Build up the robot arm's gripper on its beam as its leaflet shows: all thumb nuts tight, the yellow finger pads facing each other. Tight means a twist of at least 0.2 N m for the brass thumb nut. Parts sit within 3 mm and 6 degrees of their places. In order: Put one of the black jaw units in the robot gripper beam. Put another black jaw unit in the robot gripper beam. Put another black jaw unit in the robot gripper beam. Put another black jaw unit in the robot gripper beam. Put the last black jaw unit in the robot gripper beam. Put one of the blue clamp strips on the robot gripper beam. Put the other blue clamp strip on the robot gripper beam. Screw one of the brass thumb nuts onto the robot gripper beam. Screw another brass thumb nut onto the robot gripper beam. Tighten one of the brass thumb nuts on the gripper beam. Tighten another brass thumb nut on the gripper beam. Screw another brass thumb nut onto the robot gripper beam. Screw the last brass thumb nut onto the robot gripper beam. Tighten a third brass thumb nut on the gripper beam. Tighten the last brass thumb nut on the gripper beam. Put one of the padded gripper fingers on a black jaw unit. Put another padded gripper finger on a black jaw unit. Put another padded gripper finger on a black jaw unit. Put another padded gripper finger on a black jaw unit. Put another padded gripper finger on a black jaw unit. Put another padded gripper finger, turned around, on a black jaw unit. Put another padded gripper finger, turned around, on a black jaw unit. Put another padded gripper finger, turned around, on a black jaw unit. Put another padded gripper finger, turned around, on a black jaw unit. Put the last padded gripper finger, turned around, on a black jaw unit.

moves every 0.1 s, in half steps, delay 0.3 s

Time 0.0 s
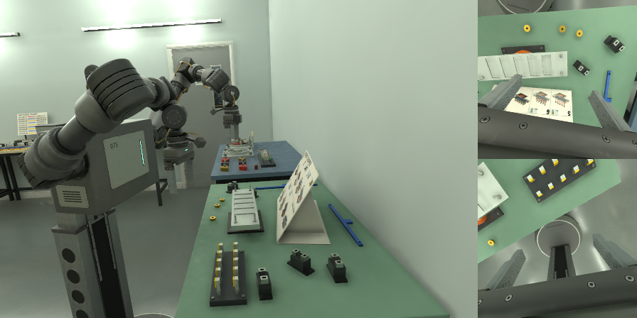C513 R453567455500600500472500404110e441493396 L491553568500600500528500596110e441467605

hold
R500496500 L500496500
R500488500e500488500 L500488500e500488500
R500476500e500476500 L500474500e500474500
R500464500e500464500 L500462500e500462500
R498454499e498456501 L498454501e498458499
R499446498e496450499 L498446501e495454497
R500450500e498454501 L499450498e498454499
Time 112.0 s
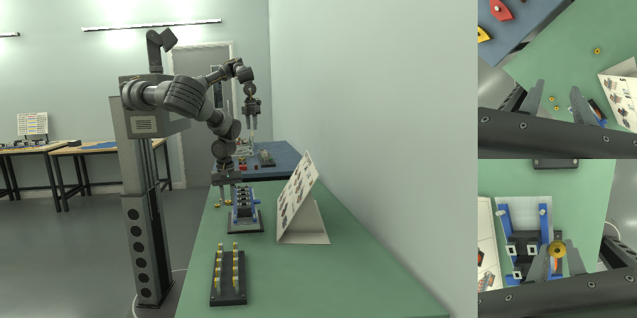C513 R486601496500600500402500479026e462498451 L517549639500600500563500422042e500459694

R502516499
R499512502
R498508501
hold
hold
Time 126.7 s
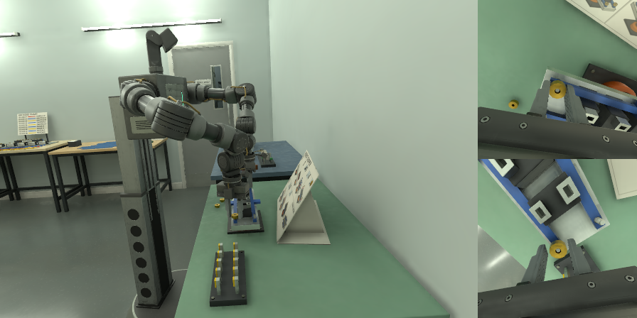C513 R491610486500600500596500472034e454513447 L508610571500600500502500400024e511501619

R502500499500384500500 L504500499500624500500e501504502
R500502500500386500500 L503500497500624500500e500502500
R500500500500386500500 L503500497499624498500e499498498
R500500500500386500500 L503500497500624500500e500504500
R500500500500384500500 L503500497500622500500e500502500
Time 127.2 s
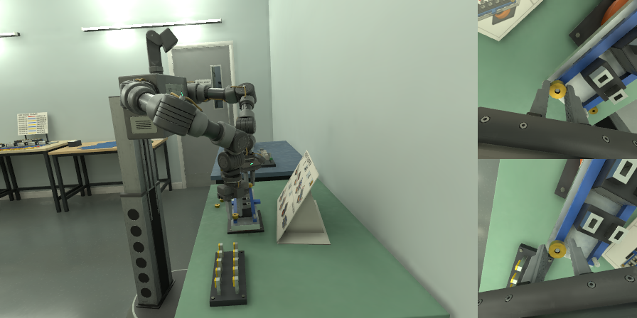C513 R491610486500600500573500568034e455510447 L508610571500600500411500455024e511501619

R500500500500384500500 L501500498500624500500e499500498
R500500500500384500500 L501500498500626500500e500500500
R502500499500386500500 L501500498500624500500
R500500500500384500500e510484506 L501500498500616500500
R500500500500384500500 L499500498500574500500
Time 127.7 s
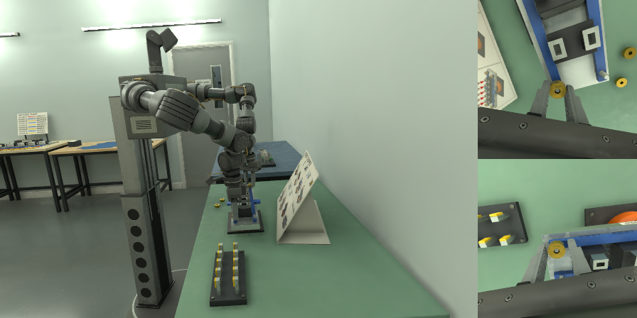C513 R491610486500600499478500598034e457507448 L508610571500600500420500560024e511501619

R500500500502392499500 L499500498500530500500
R499500498501432502500
R501498498500474500500
R500500500500496500500
hold
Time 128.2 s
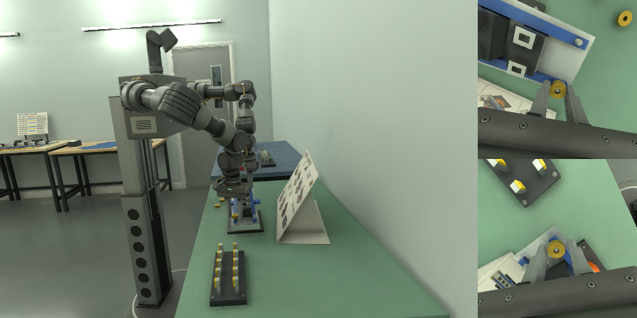C513 R491610486500600500406500533034e459503449 L508610571500600500485500599024e510498616

hold
hold
R500500500500500500466 L499500498500498500514
L499500498500498500510
hold
hold
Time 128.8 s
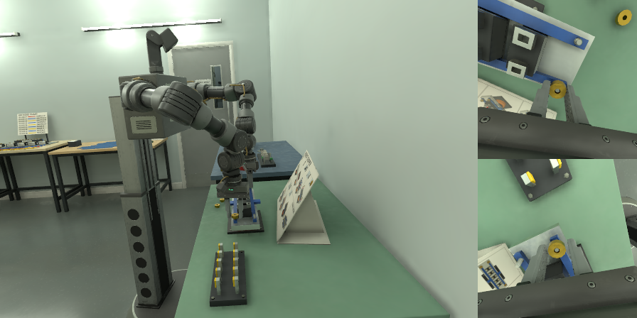C513 R491610486500600500402500522034e459503449 L508610571500600500485500599024e510498616

hold
hold
L501500502500500500506
hold
R498500501500526500500 L500500500500476500500
R498500501500570500500 L498498501500430500500
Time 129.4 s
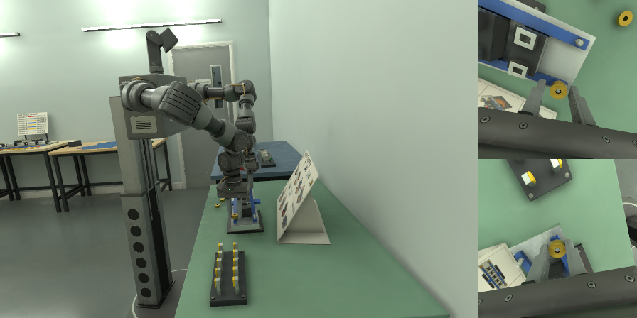C513 R491610486500600500402500522025e459503449 L508610571500600500484500599034e510498616

R498500501500602500500e495508497 L498498501500396500500
R498500501500614500500 L499500502500384500500
R498500501500614500500 L500500500500384500500
R498500501500616500500 L500500500499382498500
R498500501500614500500 L500500500499384498500
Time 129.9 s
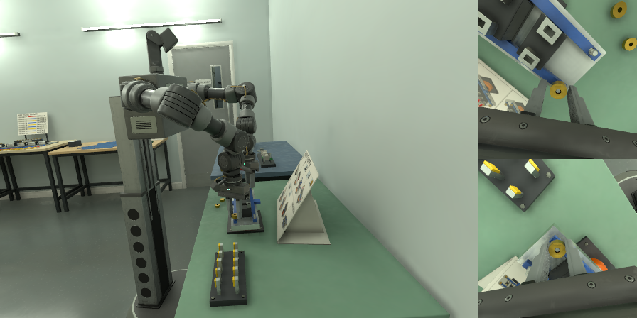C513 R491610486500600500420500560025e459504449 L508610571500600500445500583034e511501619

R498500501500614500500e495508497 L498500501500384500500
R498500501500616500500 L498500501500382500500
R498500501500616500500 L498500501499382498500
R499500502500614500500 L500500500499384498500
R499500502500616500500 L500500500500382500500e498514507
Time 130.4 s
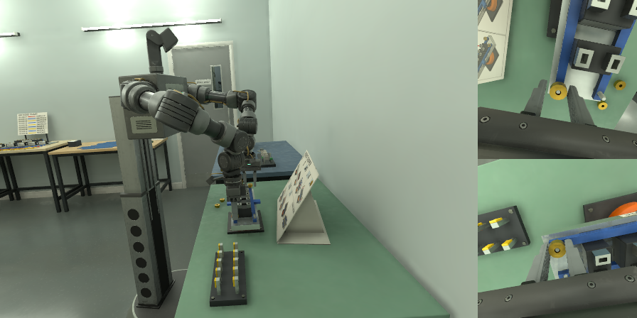C513 R491610486500600500510500600025e457508448 L508610571500600500400500494034e512510623

R499500502500616500500 L498500501500382500500
R499500502500616500500 L498500501499382498500e500500500
R499500502500614500500 L499500502500382500500e501500502
R499500502502614499500 L500498500500384500500e501492496
R499500502502616499500 L500500500500384500500e500496500
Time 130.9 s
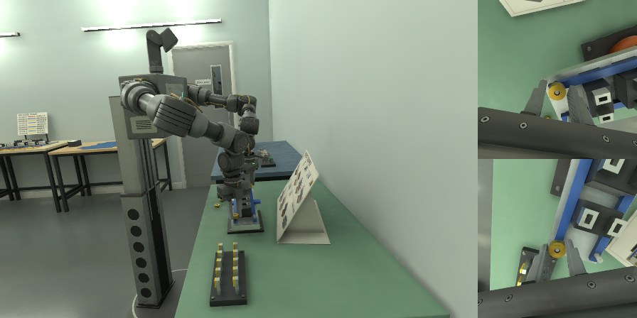C513 R491610486500600500591500542025e455512447 L508610571500600500457500410034e511516626

R499500502500616500500 L498500501499382498500e500500500
R501500502500616500500 L499500502500382500500e501500502
R501500502500614500500 L499500502500384500500e500502500
R501500502500616500500 L501498502500382500500e500500500
R501500502500616500500 L500498500500382500500e499504504
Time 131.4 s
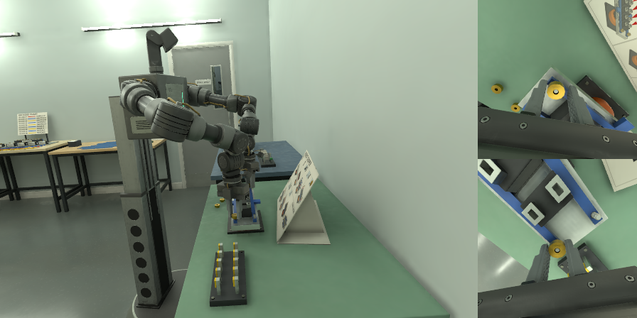C513 R491610486500600500582500443025e453515447 L508610571500600500557500418034e511516626

R501500502500616500500 L500500500500382500500e500498500
R501500502500616500500 L500502500500382500500e500498500
R501500502500590500500 L500500500500384500500e501498502
R500500500500546500500 L500500500500382500500
L498500501500408500500
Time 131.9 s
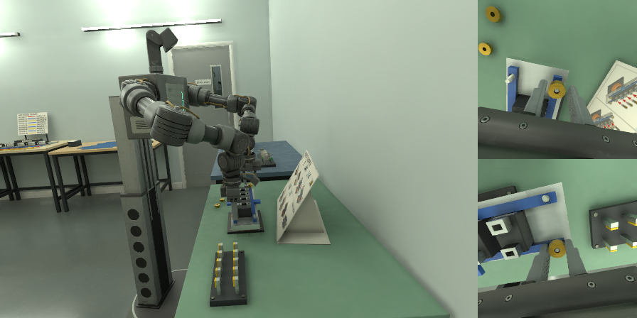C513 R491610486500600500492500400025e452518447 L508610571500600500600500510034e511516626

R500500500500502500500 L500500500499454498500
L500498500
hold
L500500500500500500500
hold
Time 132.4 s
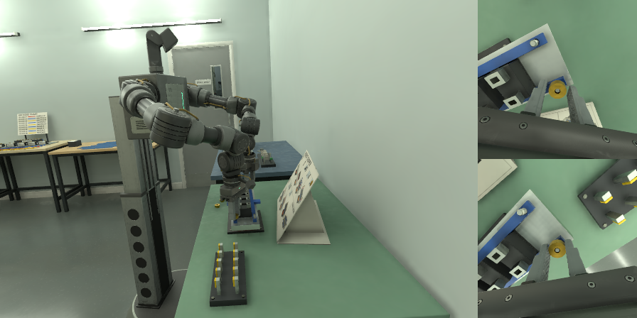C513 R491610486500600500453500412025e451519447 L508610571500600500559500580034e511519627

R500500500500500500515 L500500500500500500466
R500500500500500500509
hold
hold
R501500502500474500500 L500500500501526502500e502488499
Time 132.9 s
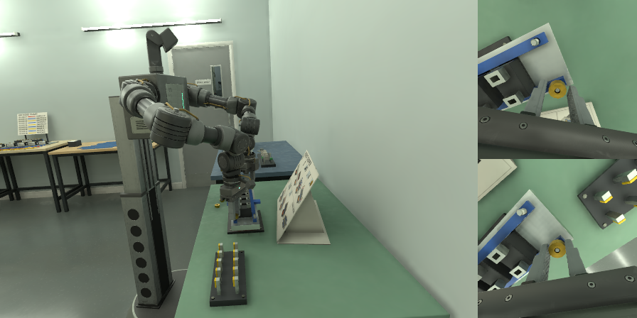C513 R491610486500600500453500412025e451519447 L508610571500600500559500581027e511519627

R501500502500430500500 L500500500501570502500
R500500500500398500500e503486497 L500500500500604500500
R500500500500386500500 L501500502500614500500
R500498500500386500500 L501500502500614500500e504466484
R501498502500386500500 L501500502500616500500
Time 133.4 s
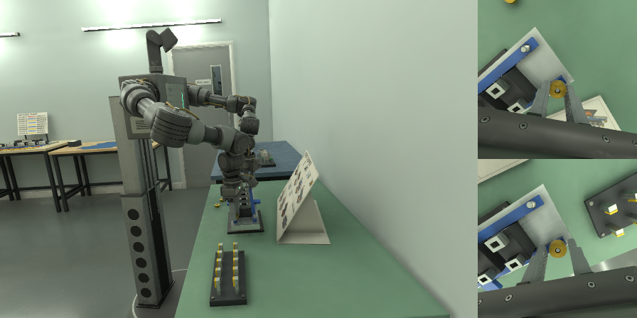C513 R491610486500600500483500401034e452519447 L508610571500600500582500558024e511517626

R500500500500386500500e504486499 L501500502500616500500
R500500500500386500500 L502500501500616500500
R502500499500386500500 L502500501502616499500
R500500500500386500500 L502500501502614499500e496464478
R500500500500384500500 L504500501500616500500
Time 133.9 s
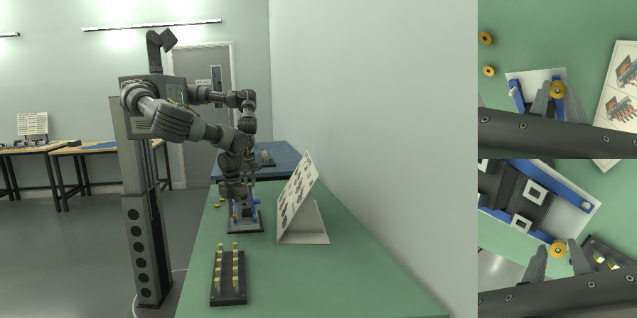C513 R491610486500600500576500435034e453515447 L508610571500600500591500458024e512509623

R502500499500384500500e509482502 L504500501500616500500e498480486
R502500499500386500500 L504500501502616499500e498494492
R501500502500384500500 L506500500500616500500e499498498
R501500502500384500500 L506500500500616500500e500502500
R502500499500384500500 L506500498499616498500e500502500
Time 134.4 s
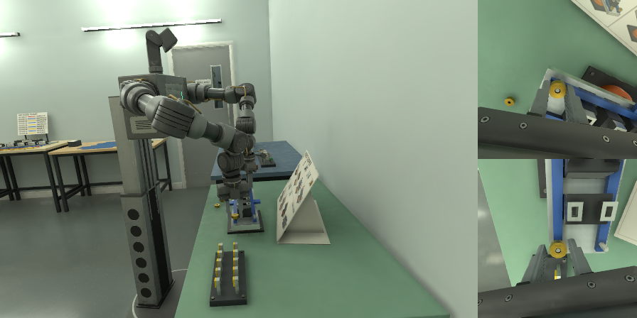C513 R491610486500600500595500532034e454512447 L507610571499600500510500401024e511502619

R502500499500384500500 L506500498499616498500e499498498
R500502500500386500500 L505500496499616498500e499500498
R500500500500386500500 L505500496499618498500e500502500
R500500500500386500500 L503500497499616498500e500500500
R502500499500384500500 L503500497500616500500e500504500
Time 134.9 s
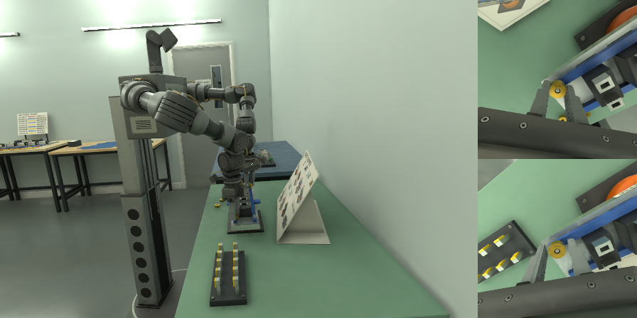C513 R491610486500600500520500598034e456509448 L508610571500600501419500441024e511501618

R500500500500384500500 L503500497500616500500e500500500
R500500500500386500500 L501500496498616501500e500496500
R500500500500386500500 L501500496498616501500e501502504
R501500498501410502500 L501500496500616500500
R500500500501452502500 L501500496500618500500
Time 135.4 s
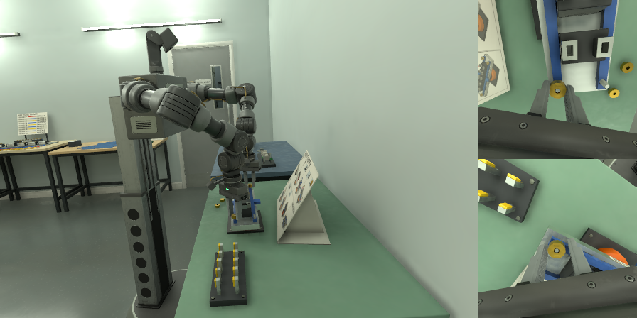C513 R491610486500600500426500567034e458505449 L508610571500600500409500541024e511502619

L499500498500592500500
R499502498 L499500498500548500500
hold
hold
hold
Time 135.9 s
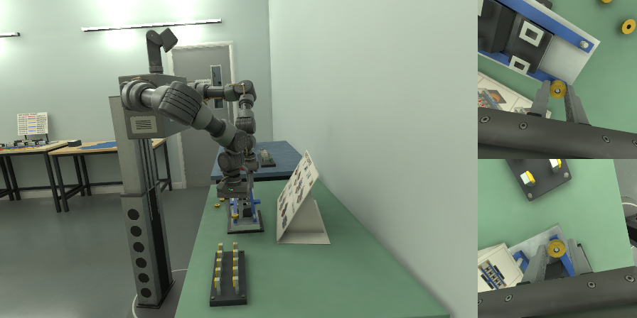C513 R491610486500600500402500522034e460503450 L508610571501600500477500597024e510498616

R498498501500500500466 L499500498500498500515
L499500498500498500510
hold
R498500501500500500500
hold
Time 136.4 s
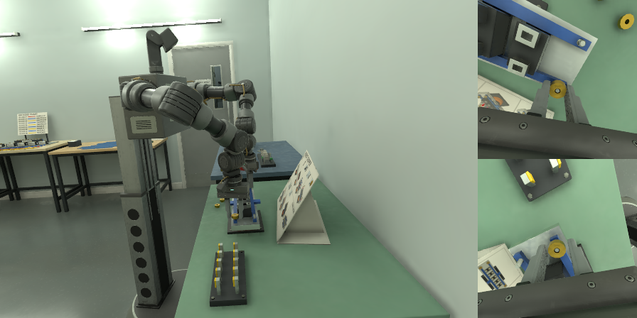C513 R491610486500600500402500522031e460503450 L508610571500600500480500598029e510498616

hold
R498500501500524500500 L498500501500476500500
R498500501500568500500 L500500500500430500500
R498500501500602500500e495508497 L501500502500396500500
R498500501500616500500 L499500502498384501500
R498500501500616500500 L499500502500382500500
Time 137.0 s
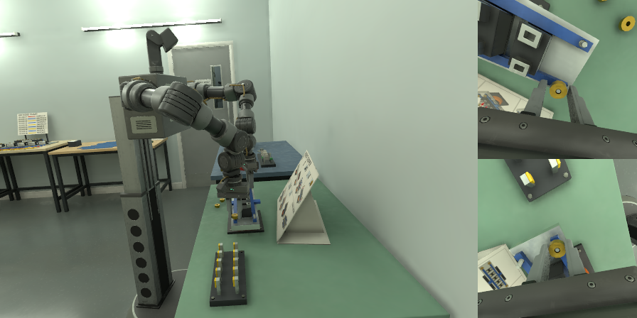C513 R491610486500600500404500528024e459503449 L508610571500600500473500596034e510498616

R498500501500616500500 L498500501500382500500
R498500501500614500500 L499500498500384500500
R498500501500616500500 L498500501499382498500
R498502501498616501500e495508497 L499498502499384498500
R498502501498616501500 L499500502500384500500
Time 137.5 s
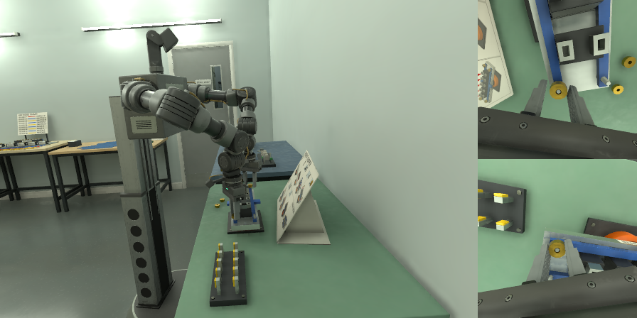C513 R491610486500600500470500595024e457507448 L508610571500600500405500530034e512507622

R499502502500614500500 L500500500500384500500
R499502502500614500500 L500500500500382500500e497520505
R499502502501614502500 L500500500500382500500e499510502
R499502502501616502500 L500500500500382500500e500500500
R499502502500616500500 L498500501500384500500e499500498
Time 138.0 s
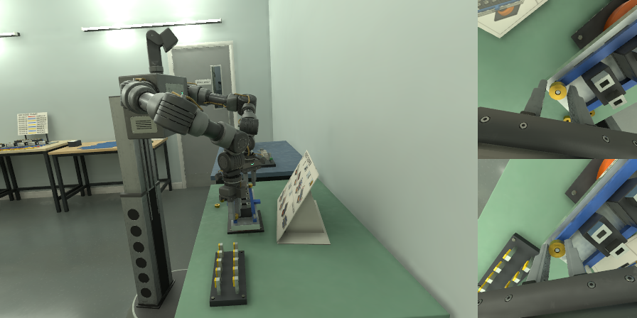C513 R491610486500600500567500574024e455510447 L508610571500600500427500432034e511515626

R499502502500614500500 L500498500500384500500e501494496
R499502502500614500500 L500500500500384500500
R499502502500616500500 L500500500500382500500e499502498
R501502502500614500500 L499500502500382500500e499500498
R501502502500616500500 L500498500500382500500e501494496
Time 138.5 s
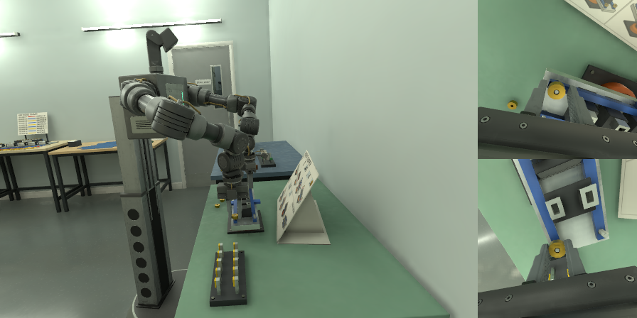C513 R491610486500600500598500481024e453514447 L508610571500600500524500403034e511516626

R501502502500616500500 L499500502500382500500e501500502
R501502502500616500500 L500500500500382500500e500500500
R501502502500616500500 L500500500500382500500e500502500
R501502502500616500500 L500500500500382500500e500504500
R501502502500590500500 L500500500500384500500e500498500
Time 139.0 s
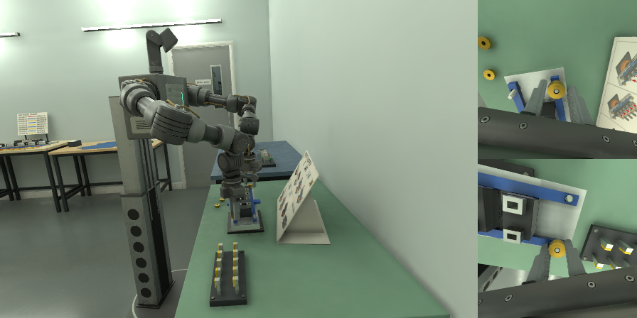C513 R491610486500600500533500406024e452517447 L508610571500600500596500473034e511516626

R501502502500546500500 L500500500500384500500e499502504
L500500500500408500500
L499500502500454500500
R500502500500500500500 L501500502500486500500
L500500500
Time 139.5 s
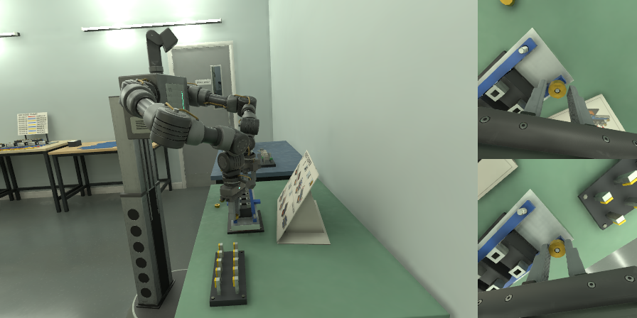C513 R491610486500600500453500412024e451519447 L508610571500600500571500571034e511517626

hold
R500502500500498500515 L499498498500502500466
R500502500500498500510
L500500500
hold
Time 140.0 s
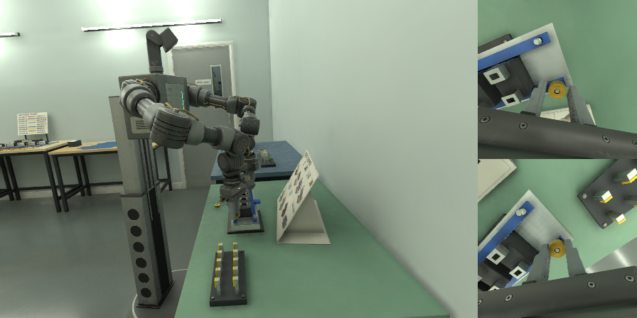C513 R491610486500600500452500412024e451519447 L508610571500600500554500584034e511518627

hold
R501498502
R501498502500476500500 L500500500500524500500
R501498502500430500500e504490499 L500500500500570500500
R500500500500396500500 L500500500500604500500
R500500500500384500500 L500500500500616500500e504464484
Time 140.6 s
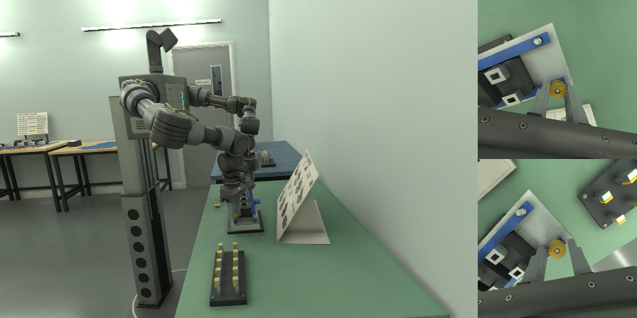C513 R491611486500600500453500412034e451519447 L508610571500600500555500584024e511518627

R500500500500382500500 L501500502500618500500
R500500500500382500500e506486500 L501500502500618500500
R502500499500382500500 L502500501500618500500
R502500499500384500500 L502500501500616500500
R500500500500384500500e506486500 L502500501500616500500e498466478
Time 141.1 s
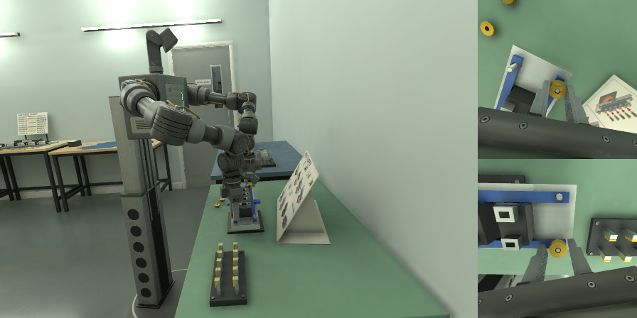C513 R491610486500600500535500406034e452517447 L508610571500600500599500514024e512511624

R500498500500384500500 L502500501502616499500
R500500500500382500500 L504500501502618499500e496478487
R502500499500384500500 L504500501500616500500
R502500499500382500500 L504500501500618500500e499494496
R501500502500382500500 L504500501499618498500e501500502
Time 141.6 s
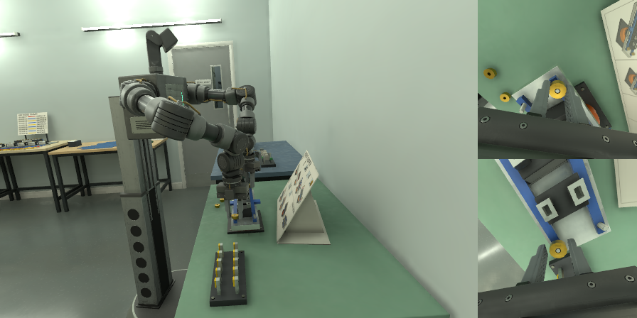C513 R491610486500600500599500485034e454513447 L508610571500600500561500421024e511503619

R500500500500384500500 L504500499499616498500e500500500
R500500500500382500500 L504500499500618500500e499502498
R502500499500382500500 L504502499500618500500e501510502
R500500500500382500500 L504502499499618498500e502516508
R500500500500382500500e512482505 L503502497499618498500e501514510
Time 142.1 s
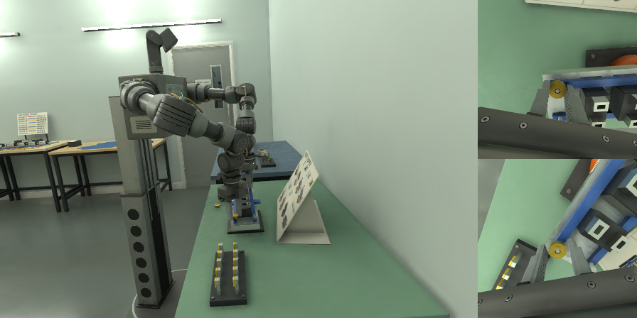C513 R491610486500600500562500578034e455510447 L508610571500600500461500408024e511501619

R502500499500382500500 L503502497500618500500e500506500
R500500500500382500500 L503502497500618500500e499500496
R500502500500384500500 L503502497500616500500e500506500
R502502499500382500500 L501502498500616500500
R502500499501382502500 L501502498500616500500e498488492
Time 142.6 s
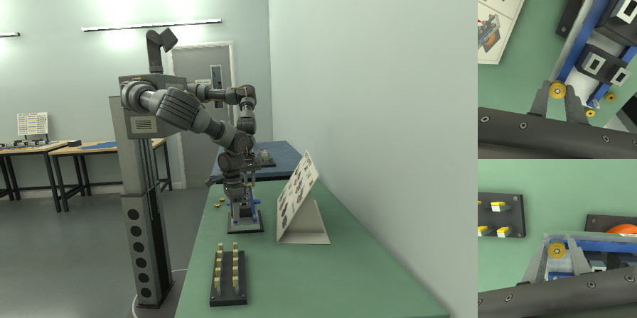C513 R491610486500600500462500592034e458506449 L508610571500600500401500490024e511503620

R500500500501384502500 L501502498500618500500e498492494
R499500498500384500500 L501502498500618500500
R500500500500408500500 L499502498500592500500
R502500499502452499500 L499500498500548500500
hold
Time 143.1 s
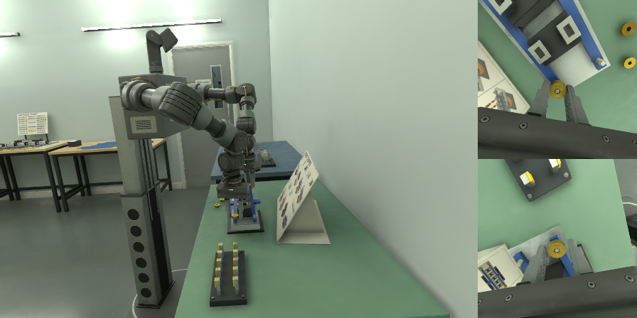C513 R491610486500600499401500513034e460503450 L508610571500600500442500581024e511502619

hold
hold
R498498501500500500466 L499500498500500500514
L499500498500500500510
R500500500
